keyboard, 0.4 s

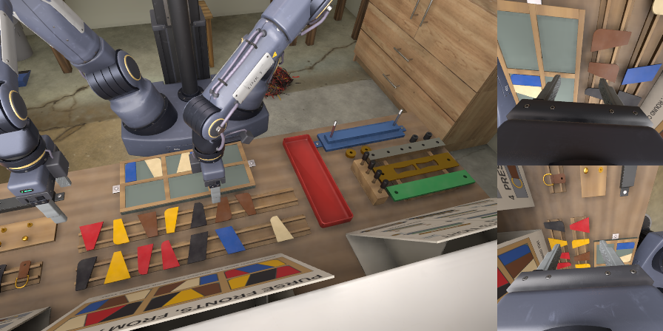R -353 513 332, 0 100 1, -26 0 97, 75. L -76 630 455, -1 100 0, 26 0 -97, 75. Camera 674, 2 77 64, 100 -2 0

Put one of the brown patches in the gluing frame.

L> d55 s19
